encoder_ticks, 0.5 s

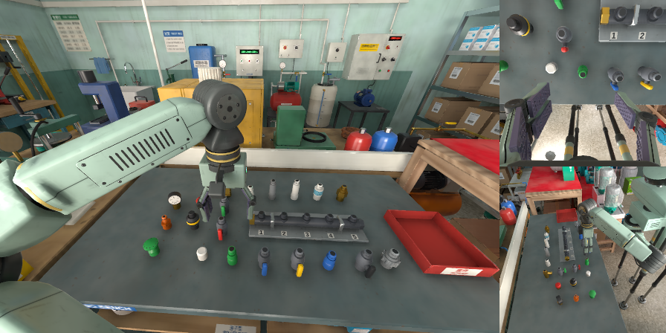R joints -78 110 56 121 54 106 128, 544 56 197, 0 0 -100, -4 -100 0, 87. Torso joints 614. Base. Camera 245 2 514, 84 1 -54, 2 -100 0
1162,3301,2684,3428,2661,3252,3499,87,614,0,0,2048

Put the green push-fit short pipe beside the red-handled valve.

1169,3339,2646,3368,2622,3290,3512,120,613,0,0,2048
